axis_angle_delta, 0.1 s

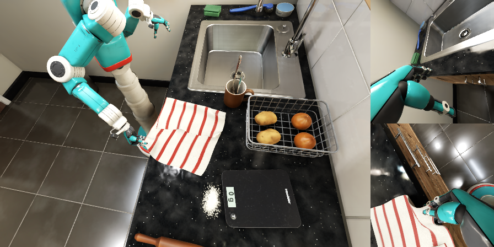R -91 -414 27, 58 -76 -28, -45 -1 -89, 0, tips 10 29 83, 15 33 83, 2 34 84, -9 28 81, -18 30 72. L 252 -25 129, 0 0 -100, -100 0 0, 63, tips 10 8 81, 14 -69 82, 3 -70 83, -8 -70 80, -19 -69 68. Camera -58 -731 625, 21 43 -88, 81 -58 -9

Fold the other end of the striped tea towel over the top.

right position: 1.8 -0.4 2.1; rotation: -0.03 1.00 -0.01 5.8; gripper: 0.0; thumb: 0.2 1.6 -0.6; index: -0.2 -0.7 -0.3; middle: 0.1 -0.5 -0.3; ring: 0.0 0.1 0.0; little: 0.0 0.1 0.0
left position: 0.0 0.0 0.0; rotation: -0.94 -0.32 -0.13 0.1
